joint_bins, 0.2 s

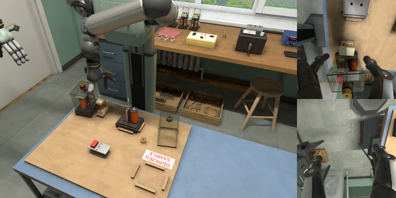R joints -28 133 25 104 -70 34 40, 495 -405 269, 0 0 -100, 0 100 0, 126, tips 0 -75 145, 23 74 147, 0 74 147, -23 74 147. L joints 115 16 -114 114 -65 16 6, 441 42 147, -1 0 -100, 100 1 -1, 89, tips 0 54 145, 23 -102 129, 0 -53 147, -23 -102 129. Torso joints 730. Base. Camera 1070 558 755, -71 -30 -64, -38 92 0

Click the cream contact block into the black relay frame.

128 128 128 128 128 128 128 255 128 128 128 128 128 128 128 128 128 128 128 128 127 127 128 127 128 128 128 183 128 128 128 128 128 128 128 128 128 128 128 128 128 128 128 128
